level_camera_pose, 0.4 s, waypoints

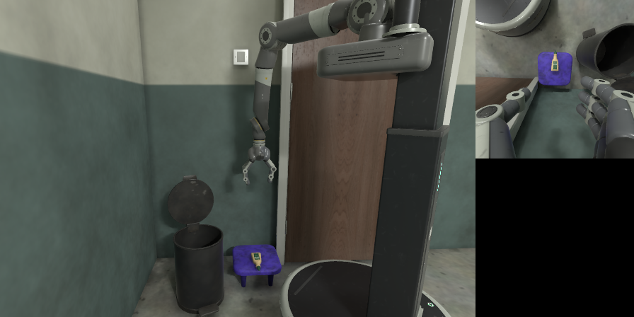R 105 380 1276, 0 100 0, -100 0 -3, 92, tips 0 -58 175, 30 57 178, 0 57 178, -30 57 178. Camera 989, 0 21 98, 100 0 0
R526595569500600500400500497092t500500500i500500500m500500500r500500500

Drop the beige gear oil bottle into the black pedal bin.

R526620569500600500400500497092
